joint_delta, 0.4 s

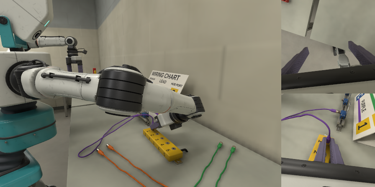R joints 95 85 -114 82 -28 67 -98, 444 -385 50, 25 77 -58, 95 -31 -1, 12. L joints -41 133 57 102 122 -90 45, 428 258 218, 0 0 -100, 0 -100 0, 128. Torso joints 331. Base. Camera -101 -761 363, 75 62 -23, 63 -77 -2

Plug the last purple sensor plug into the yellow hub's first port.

R500500500499500501500522
